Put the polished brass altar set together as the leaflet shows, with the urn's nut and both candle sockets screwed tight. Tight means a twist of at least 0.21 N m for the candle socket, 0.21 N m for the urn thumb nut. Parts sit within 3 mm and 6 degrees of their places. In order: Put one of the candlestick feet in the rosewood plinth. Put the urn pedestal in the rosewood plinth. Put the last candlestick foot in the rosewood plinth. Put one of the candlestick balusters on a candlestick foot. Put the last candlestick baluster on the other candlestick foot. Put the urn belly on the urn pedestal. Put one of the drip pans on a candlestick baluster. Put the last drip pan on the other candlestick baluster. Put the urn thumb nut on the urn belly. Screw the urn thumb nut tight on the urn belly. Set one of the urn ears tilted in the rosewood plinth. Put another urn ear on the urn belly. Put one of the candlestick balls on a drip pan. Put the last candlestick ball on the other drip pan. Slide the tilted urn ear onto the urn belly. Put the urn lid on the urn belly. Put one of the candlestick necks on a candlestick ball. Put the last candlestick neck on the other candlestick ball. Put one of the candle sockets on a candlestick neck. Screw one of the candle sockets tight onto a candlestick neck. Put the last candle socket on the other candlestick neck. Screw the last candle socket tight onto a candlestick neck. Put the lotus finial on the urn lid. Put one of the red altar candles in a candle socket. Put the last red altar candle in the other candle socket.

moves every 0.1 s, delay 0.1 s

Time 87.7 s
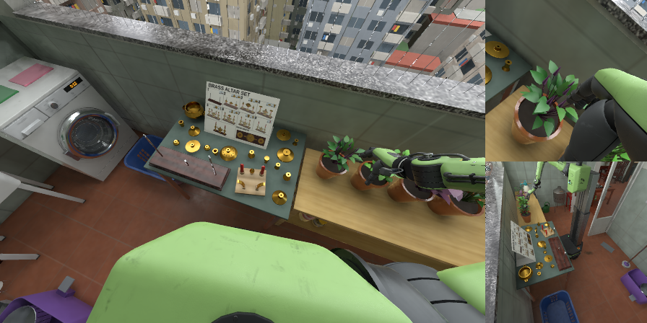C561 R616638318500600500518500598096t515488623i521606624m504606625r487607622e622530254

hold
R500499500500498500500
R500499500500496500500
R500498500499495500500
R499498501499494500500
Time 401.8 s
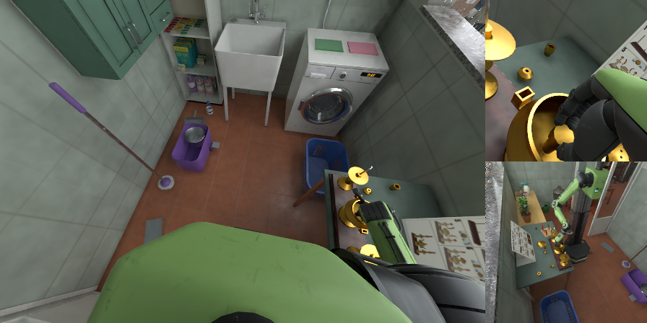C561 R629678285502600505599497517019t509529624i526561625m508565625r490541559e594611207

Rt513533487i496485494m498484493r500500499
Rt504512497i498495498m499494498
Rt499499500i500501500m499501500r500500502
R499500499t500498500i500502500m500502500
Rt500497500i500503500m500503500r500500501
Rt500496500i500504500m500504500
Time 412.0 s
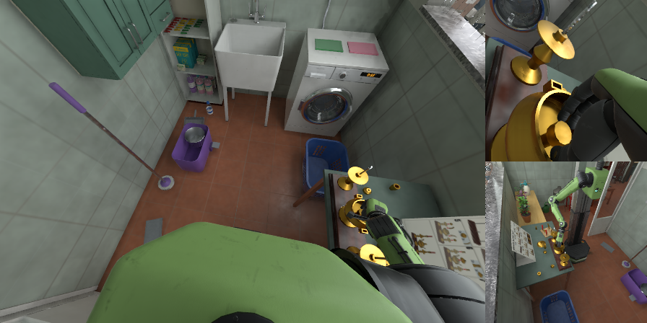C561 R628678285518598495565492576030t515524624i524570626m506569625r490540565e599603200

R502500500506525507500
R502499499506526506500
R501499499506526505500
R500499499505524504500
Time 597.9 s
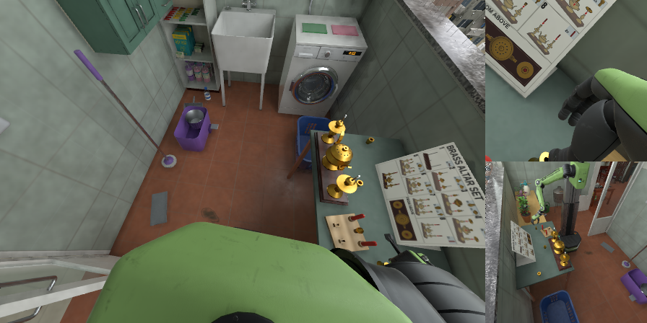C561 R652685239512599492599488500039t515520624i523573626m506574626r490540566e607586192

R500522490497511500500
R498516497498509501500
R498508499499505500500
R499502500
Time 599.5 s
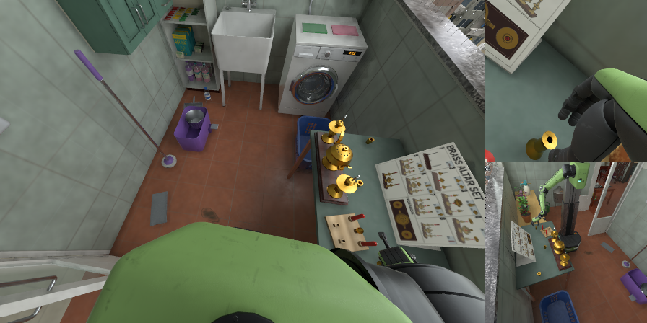C561 R652695235509599486597488480039t515520624i523573626m506574626r490540566e598602195

R500509501500508500500
R500509500500508500500
R500509500500508500500
R500509500500508500500
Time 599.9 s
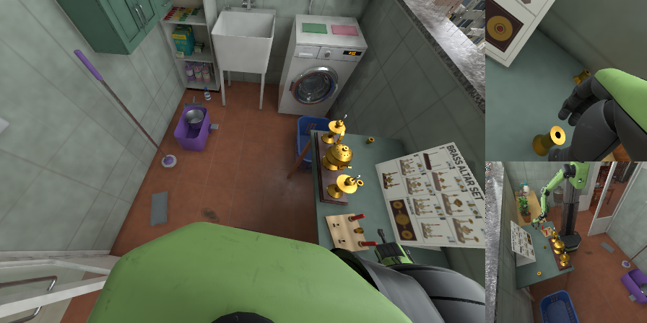C561 R651699235507599485594488468039t515520624i523573626m506574626r490540566e595607200

R500508501500508500500
R500508501500508500500
R500507500500507500500
R500505500499506500500
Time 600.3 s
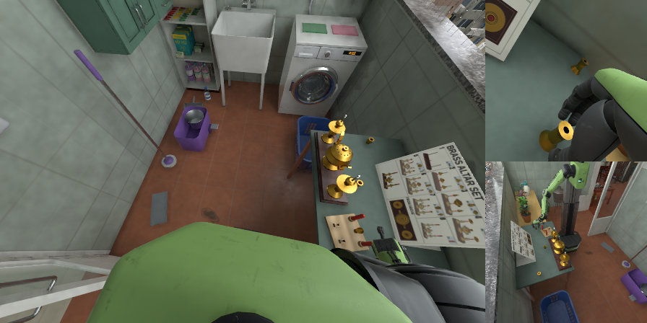C561 R651703235506599484590488458039t515520624i523573626m506574626r490540566e593611205

R500503500
R500501500500501500500
R500500500
Rt500504500i500495500m500495500
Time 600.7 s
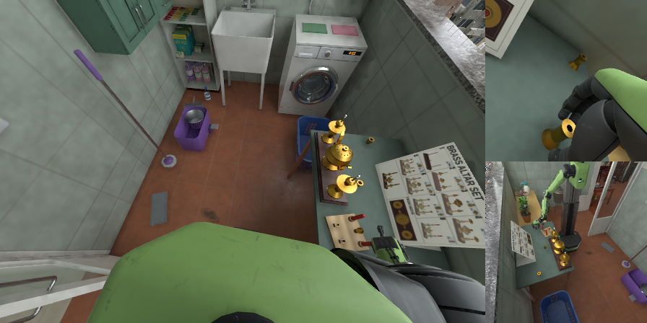C561 R651704235505599484588488454039t515520624i523573626m506574626r490540566e592613208

Rt500505500i500494500
Ri500494500m500494500
Rt500504500i500493500m500494500
Rt500504500i500494500m500494500
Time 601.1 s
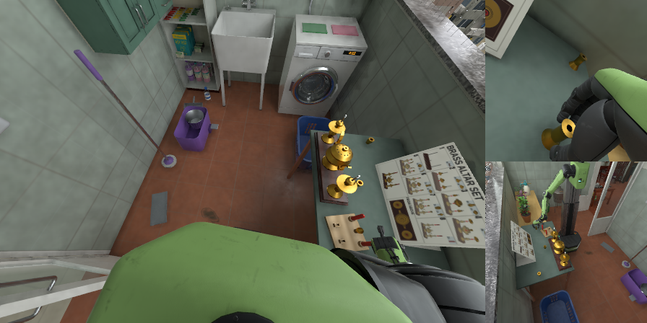C561 R651704235505599484588488454028t515525624i523567626m506568626r490540566e592613208

Ri500493500m500494500
Rt499504500i500493500m500494500
Rt499504500i500493500m500494500
Rt500504500i500493499m500494499
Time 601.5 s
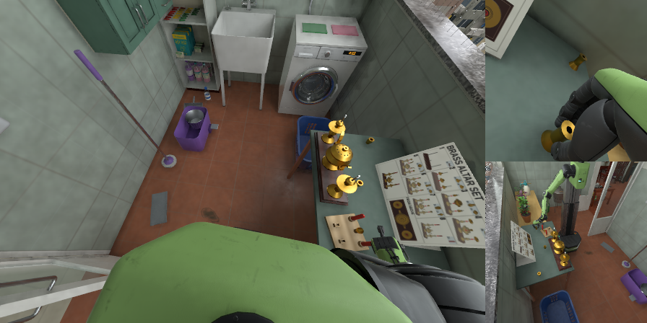C561 R651704235505599484588488454016t515529624i524559626m506561626r490540566e592613208

Rt500499500i500498499m500494499
Rt500499500m500495500
Rt500502499i500498499m500501500
Rt501510498i499495499m500499499r500500499
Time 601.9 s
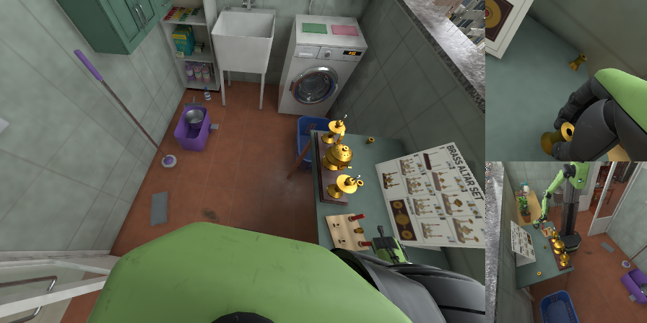C561 R651704235505599484588488454013t515528625i524557625m506555626r490540566e592613208

Rt501515496i499493498m500497497r500500497
Rt501511497i499494498m500496498
Rt502512497i498493498m499495498r500500497
R500497500500498500500r500500497
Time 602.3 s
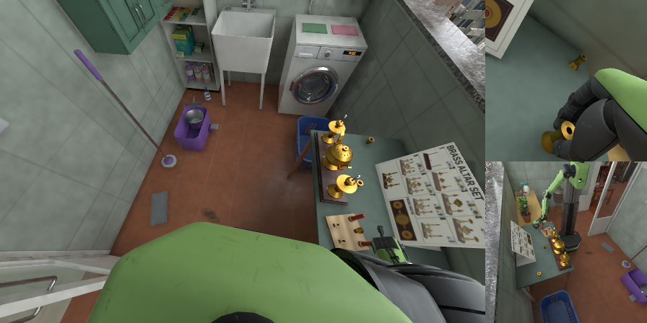C561 R651704235505599484588488454010t514531624i525556626m507556625r490540563e592613208

R500495500500496500500i498492497
R500493500500494500500r500500497
R499492499500493500500t502512497r500501497
R500491500500493500500
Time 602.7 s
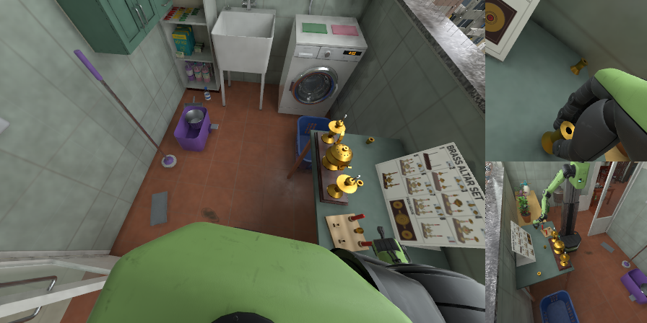C561 R651702235506599484591488460009t515531624i524556626m506555625r490540560e593611205

R500491500500493500500t502513496r500501497
R499492500500492500500i498491497r500501498
R499491500500492500500m500496498
R500491500500493500500t502513496r500501499
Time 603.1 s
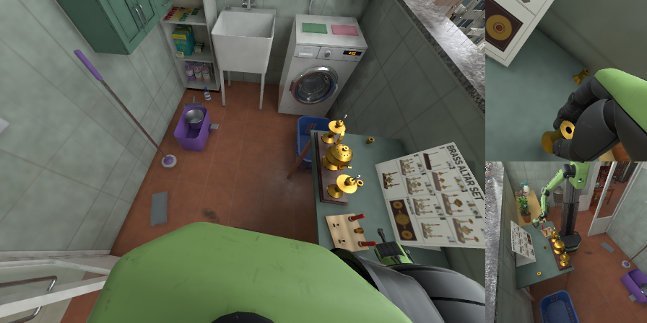C561 R651699235508598485595488470009t515532624i525556626m506555625r490542557e595607200

R500491500500493500500i497490496r500501499
R500491500500493500500t502514496
R499492500500493500500
R499495500m500495498
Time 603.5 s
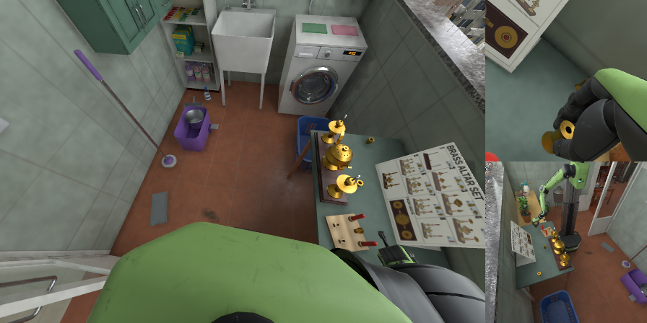C561 R651695235509598485597488480009t515532624i524556626m506555625r490543556e597603196

hold
Rt502515495i497489496
hold
R500499500500499500500
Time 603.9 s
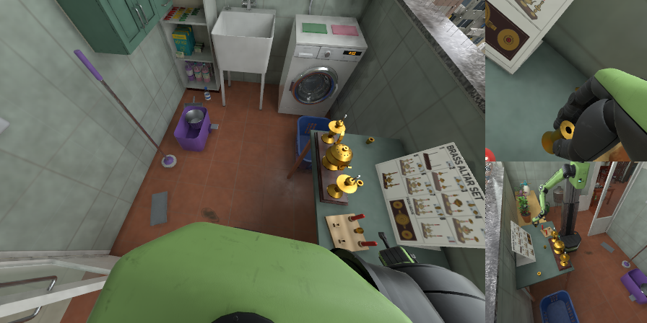C561 R651694235510598485598488482009t515532624i524556626m506554625r490543556e598601195

R501494500500496500500
R501487501501493499500
R499481504501489499500
R495477510500487500500
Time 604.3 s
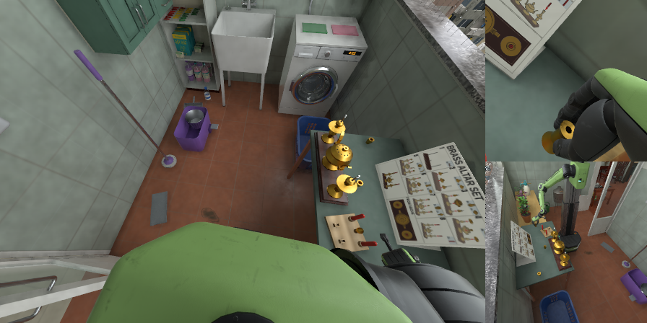C561 R652691235511599487599487489009t515532624i524557626m506554625r490543556e600598193

R490472520501484500500
R485469529502483501500
R481469535502484501500
R480472538501486500500
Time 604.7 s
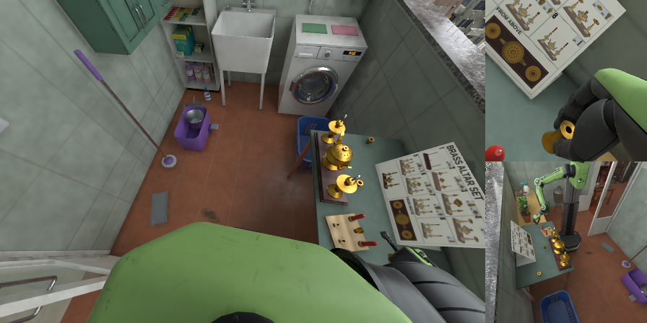C561 R647678245513599492599488512009t515532624i524557626m506554625r490543556e608584192

R479475540501489499500
R479478541501491499500
R480479544502493499500
R482480546501495498500
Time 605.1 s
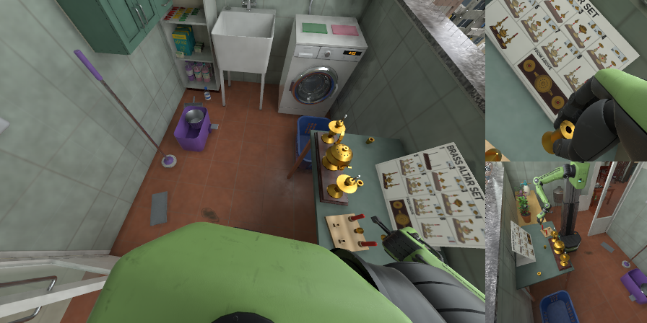C561 R639668262516599495595486527009t515532624i524557626m506554625r490543556e612580196

R484480546501497499500
R485479547501498499500
R487478547500498500500
R488477547500498501500
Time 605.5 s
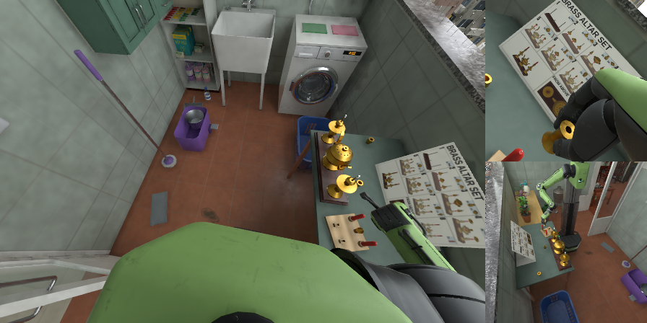C561 R632659282517598497594484531009t515532624i524557626m506554625r490543556e607594202

R488475546500497501500
R488474545500497502500
R487472543500496502500
R486472541500494502500t501514496
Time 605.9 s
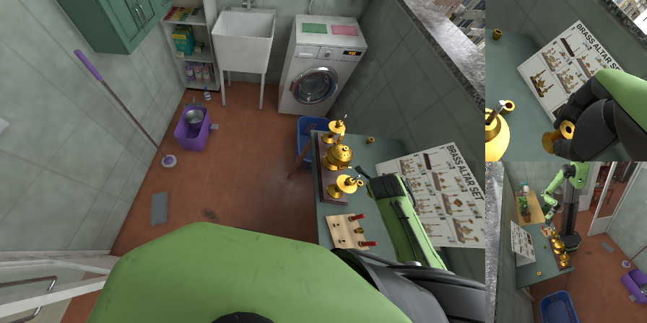C561 R627649301515599497593487534009t515532624i524557626m506554625r490543556e600609216

R485475536501492502500
R485482531502491501500
R488495521502491501500
R493507511501492500500
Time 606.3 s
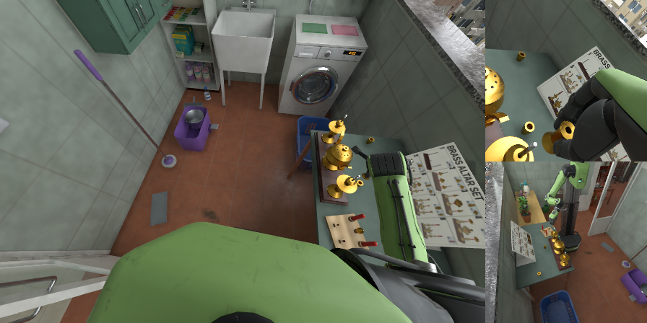C561 R621640315513599500589489545009t514531624i524556626m506554625r490543556e595615231

R497509504500495500500
R499504501
hold
hold
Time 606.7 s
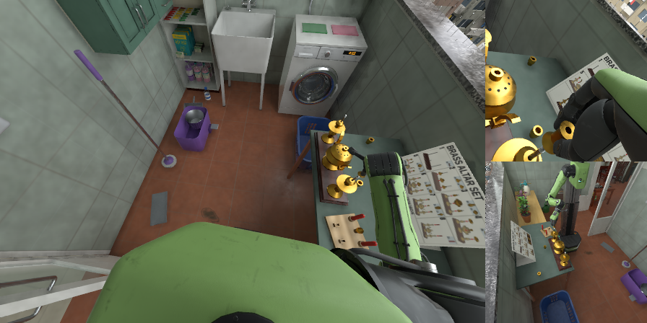C561 R620643317512599501586489550009t514531624i524556626m506554625r490543556e593616232

R499500500
hold
R499500499
hold
hold
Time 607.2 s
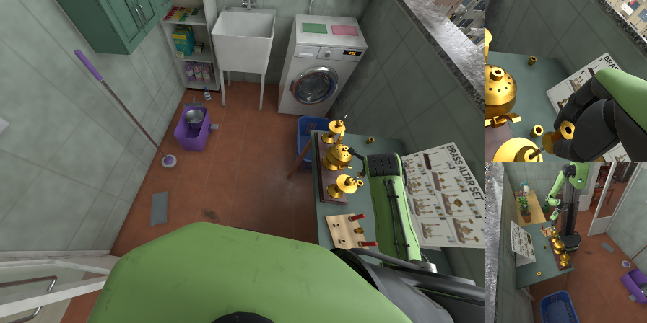C561 R620643317512599501586489550009t514531624i524556626m506554625r490543556e593616231

hold
R500503500501501501500
R500505500502502501500
R500506499502501501500
R500505500501499500500
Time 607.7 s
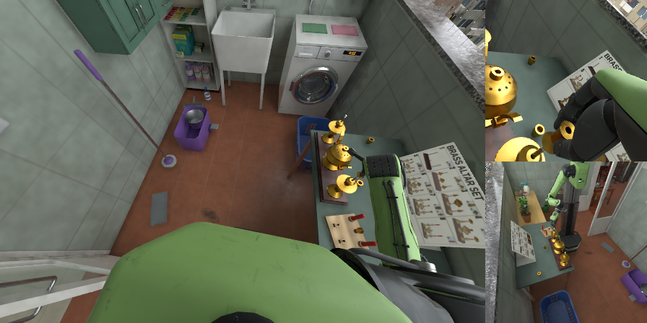C561 R620644317511599502587489549009t514531624i524556626m506554625r490543556e593616231

R500505500
R499505500500499500500
R499505500500498500500
R500505500
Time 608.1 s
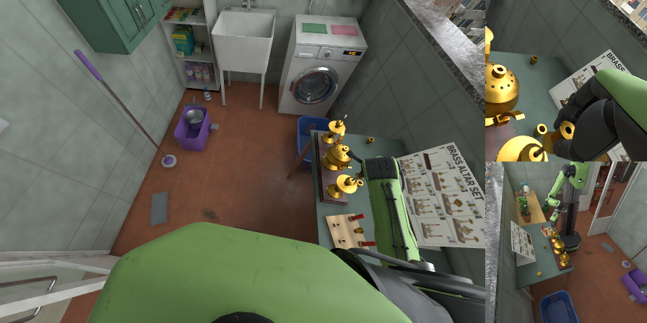C561 R620646317511599503586489550009t514531624i524556626m506554625r490543556e593617229

hold
R499501500
hold
Rt503515496i497488495m500496498
R500501500
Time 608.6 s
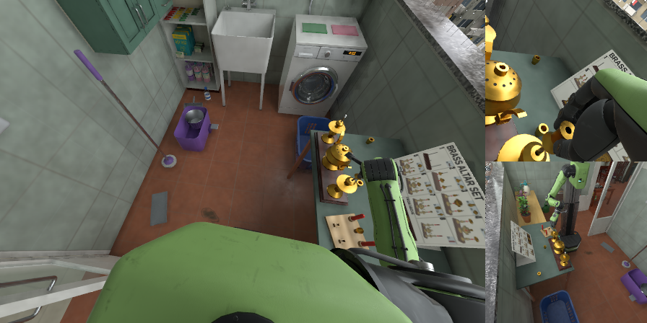C561 R620648317511599503585489551009t514531624i524556626m506554625r490543556e592617229

R500506500500498500500
R500512500500496500500
R500517500500495500500
R500519500500495500500
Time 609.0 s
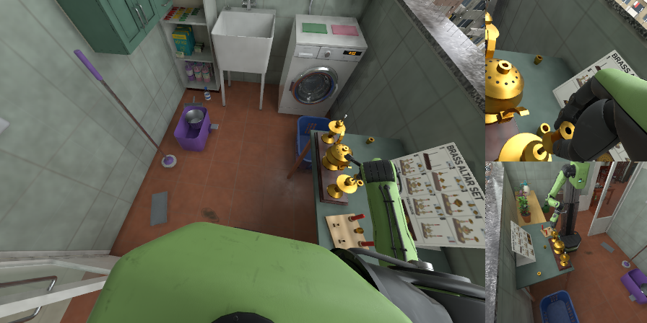C561 R620650317511599503584489553009t514531624i523556626m506554624r490543556e592617228

R499517500500495500500
R499512500500496500500t502511497i499491497m500498499
R500507500t501504499i500497499m500499499
Rt500499500i500501500m500501500
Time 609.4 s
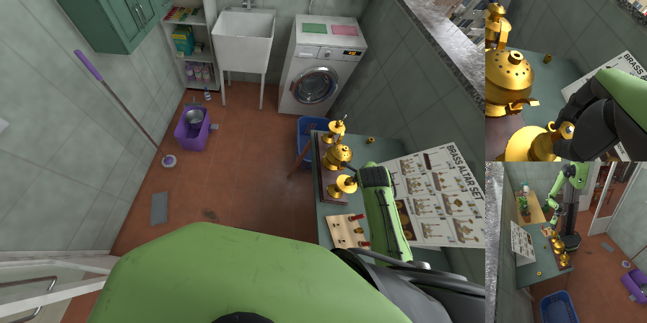C561 R620657317511599504580489559009t514531624i524556626m506554624r490543556e590618226

R499500500t500498500i499502500m500502500
Rt500497500i499503500m500503500
Rt500496500i499504500m500504500
R500500500t501489500i500514499m500516500r500498504
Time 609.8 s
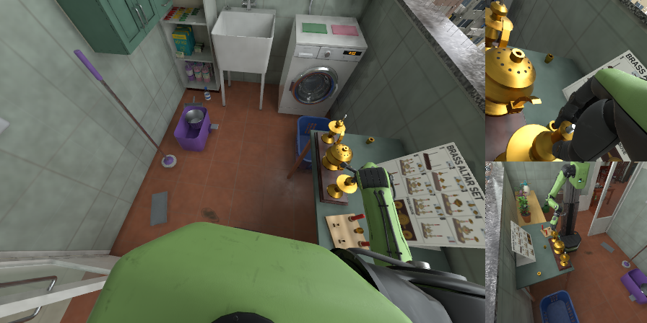C561 R620658317511599504580489559014t514529624i524559626m506557625r490543556e590618225

Rt501492500r500499505
Rt501496500r500499505
Ri500503500r500499506
R500498500t500501500r500499505
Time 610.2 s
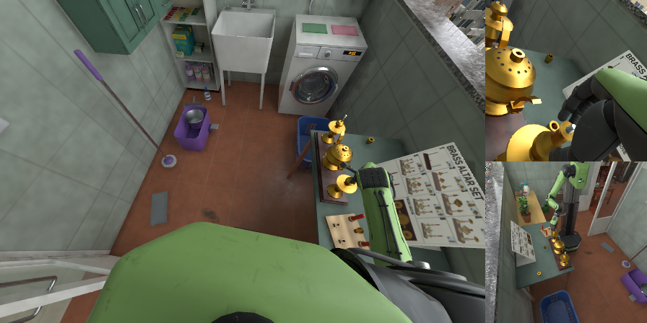C561 R620658317511599504580489559036t515520624i524572625m506572625r490542560e590618225

R500491500500502500500r500499504
R500483500500505500500t500499500i500501500m501501501
R499479498500507500500r500500501
R499478494499508500500
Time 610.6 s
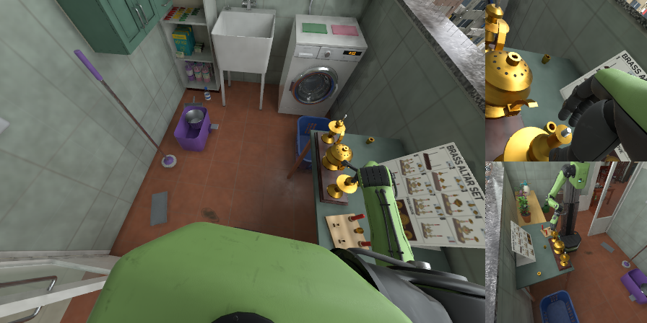C561 R620654317511599504582489557036t515521624i523572625m506573625r490540565e591618226

R499481483499511500500
R498485473500512500500
R498495469500510500500
R498503472500506499500
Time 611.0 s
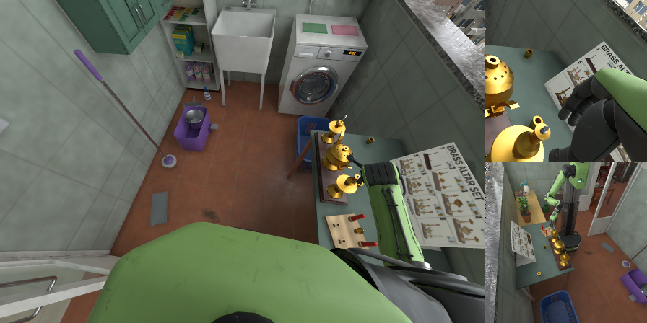C561 R619647310511599502589489544038t515520624i523573625m507574626r490540566e594615224

R499505483
R499502495500501500500
R499501501
hold
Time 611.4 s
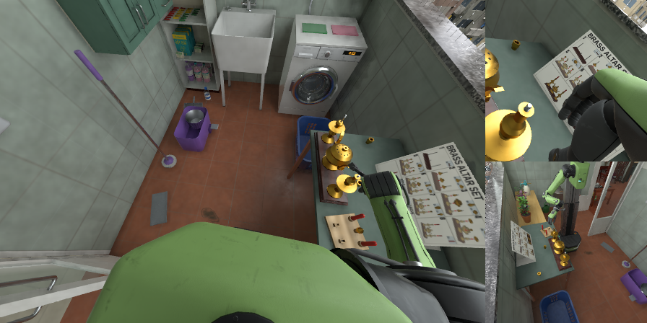C561 R619648303512599502591488539038t515520624i523573625m507574626r490540566e597612218

R500500500
hold
hold
hold
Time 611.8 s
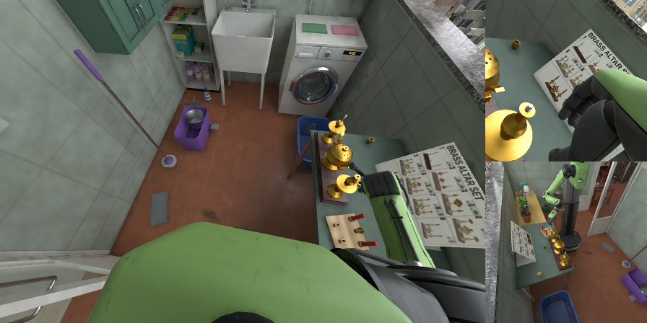C561 R619648303512599502591489539038t515520624i523573625m507574626r490540566e597612218

hold
R500499500 B502500498
B508500491
B518500480
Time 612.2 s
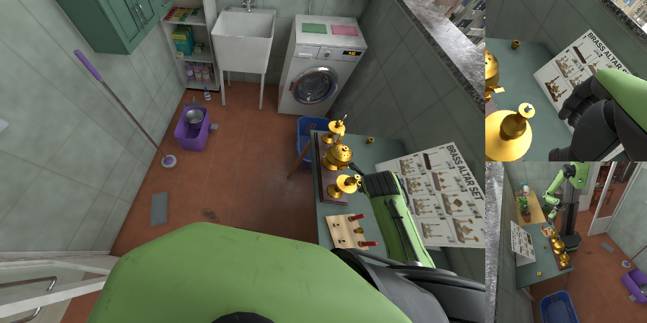C561 R619647303512599502591488539038t515520624i523573625m507574626r490540566e597612218

R501501501 B528499469
B537499459
B545498451
R501501501500500500500 B552497443
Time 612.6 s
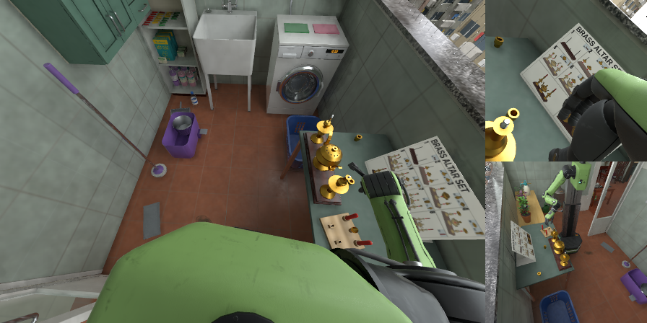C561 R619647302512599502591488539038t515520624i523573625m507574626r490540566e597612217

B558497436
B564496431
B568495426
R501501500 B571495422
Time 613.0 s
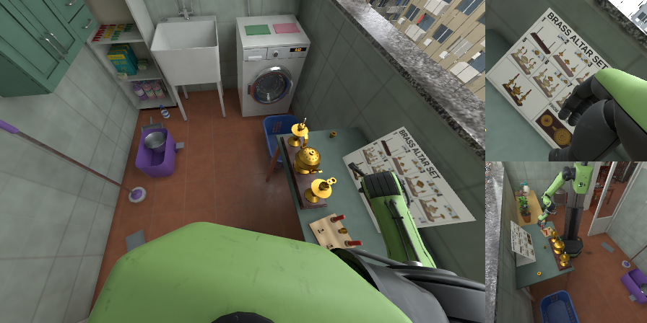C561 R619647303512599502591488539038t515520624i523573625m507574626r490540566e597612217

B571495423
B572495422
B570495423
B568495426
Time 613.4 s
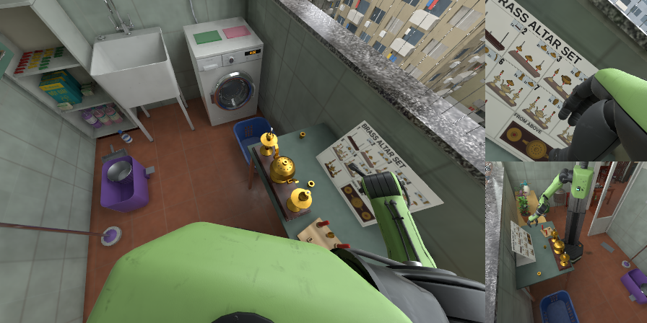C561 R619648302512599502591488539038t515520624i523573625m507574626r490540566e597612216

B564495431
R500499499 B559496437
B552497445
B544497453
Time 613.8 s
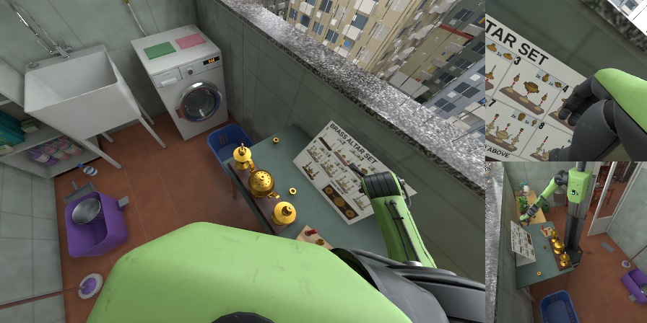C561 R619648302512599502591488539038t515520624i523573625m507574626r490540566e597611216

R500499499 B536498461
B527498471
R499499499 B518499482
R499499499 B509499491
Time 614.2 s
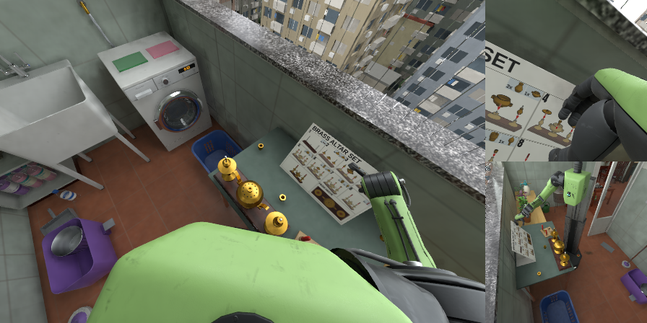C561 R619648302512599502591488539038t515520624i523573625m507574626r490540566e597612217

B502499489
R499499499 B499499474
R500499498 B499499454
B500499443
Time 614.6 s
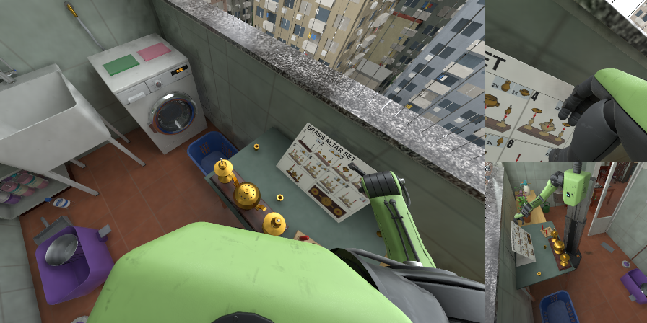C561 R619647302512599502591488539038t515520624i523573625m507574626r490540566e597612219

B500499444
B500499456
B500499475
hold
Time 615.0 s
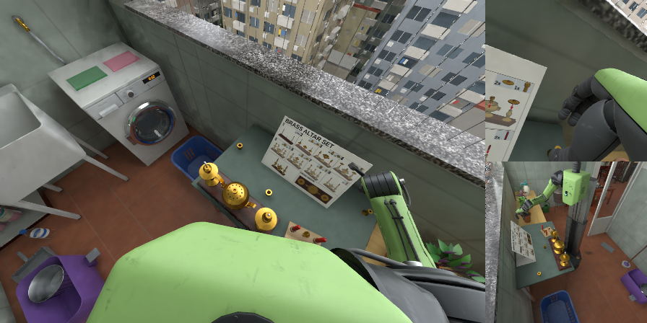C561 R619648303512599502591488539038t515520624i523573625m507574626r490540566e597612219

R499500502
hold
hold
R500499499
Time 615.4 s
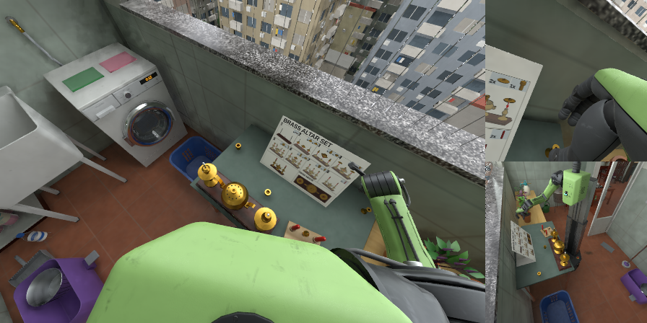C561 R619648303512599502591489539038t515520624i523573625m507574626r490540566e597612218

hold
hold
hold
R507507498 B500500500
R515515496500501499500
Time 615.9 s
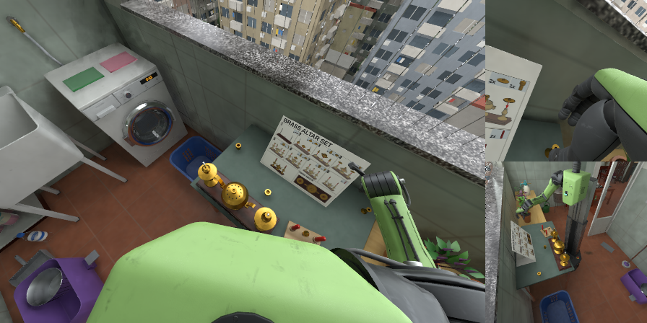C561 R619647303512599502591488539038t515520624i523573625m507574626r490540566e597612218

R522522494500502499500
R526527493
R531532492500502500500
R534534490500502500500
